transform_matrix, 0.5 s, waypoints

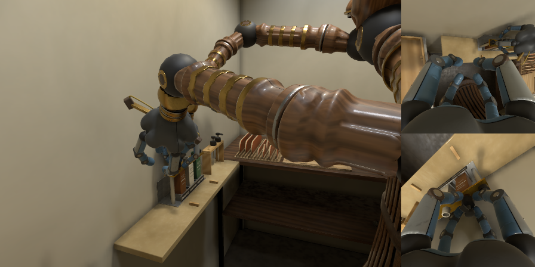R 711 79 160, 25 0 -97, 95 19 24, 39, tips 0 -29 179, 28 0 179, 0 29 179, -29 0 179. L 583 376 297, 46 -41 -79, 59 -52 61, 43, tips 0 31 179, 31 0 179, 0 -31 179, -31 0 179. Base. Camera 201 961 552, 40 -88 -27, -91 -41 -4
right matrix: -0.187 0.951 0.246 0.711 0.981 0.192 0.000 0.079 -0.047 0.241 -0.969 0.160; gripper: 0.039; thumb: 0.000 -0.029 0.179; index: 0.028 0.000 0.179; middle: 0.000 0.029 0.179; ring: -0.029 0.000 0.179
left matrix: 0.667 0.589 0.457 0.583 0.745 -0.525 -0.411 0.376 -0.002 0.615 -0.789 0.297; gripper: 0.043; thumb: 0.000 0.031 0.179; index: 0.031 0.000 0.179; middle: 0.000 -0.031 0.179; ring: -0.031 0.000 0.179
base: 0.000 0.000 0.000

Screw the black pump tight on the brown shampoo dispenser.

right matrix: -0.223 0.946 0.236 0.710 0.973 0.230 -0.001 0.080 -0.055 0.230 -0.972 0.157; gripper: 0.026; thumb: 0.000 -0.022 0.177; index: 0.018 0.000 0.175; middle: 0.000 0.020 0.176; ring: -0.018 0.000 0.175
left matrix: 0.666 0.589 0.457 0.582 0.746 -0.525 -0.411 0.376 -0.002 0.615 -0.789 0.297; index: 0.032 0.000 0.179; middle: 0.000 -0.032 0.179
